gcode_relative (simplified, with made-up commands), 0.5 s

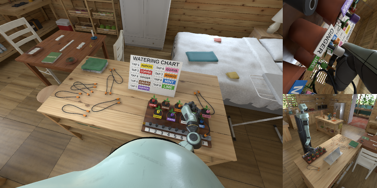R 590 -239 961, 81 -58 -13, 58 81 3, 0, tips 20 41 129, 27 67 132, 8 53 80, -13 50 70. Base. Camera 102 19 1627, 59 15 -79, 25 -97 0

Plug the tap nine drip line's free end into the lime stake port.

G91 G1 X0.4 Y0.0 Z2.4 A0.0 B0.0 C0.0 S14.7
M100 (thumb) -0.1 -9.1 0.8
M100 (index) -2.5 12.6 1.3
M100 (middle) -0.6 0.0 5.5
M100 (ring) 0.1 -0.9 5.5
